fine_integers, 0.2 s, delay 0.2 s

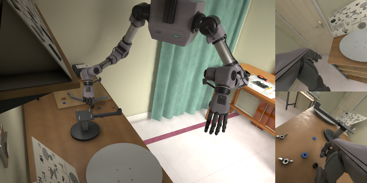R 385 -353 27, -1 0 -100, 72 70 0, 16, tips 16 25 109, 23 67 110, 5 43 74, -11 40 66, -27 37 60. L 461 420 306, 0 0 -100, -98 -20 0, 96, tips 15 12 123, 26 -105 124, 5 -106 125, -16 -106 122, -40 -102 103. Base. Camera 1271 485 857, -76 -42 -50, -52 85 9
38541,-35284,2748,-12187,-28878,-21,1563,1572,2483,10854,2275,6742,10964,500,4349,7387,-1128,3982,6599,-2699,3738,6001,46062,41989,30570,-24290,19877,64,9600,1504,1199,12308,2592,-10543,12443,500,-10620,12530,-1612,-10637,12167,-3973,-10204,10318,0,0,0

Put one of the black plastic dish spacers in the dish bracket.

38247,-35444,1822,-12193,-28878,3,1468,1521,2557,10818,2277,6659,10964,500,4349,7469,-1127,4066,6586,-2698,3737,5893,46063,41978,30566,-24292,19878,62,9600,1501,1197,12309,2592,-10542,12444,500,-10619,12530,-1612,-10636,12167,-3972,-10202,10318,-2,-7,-3
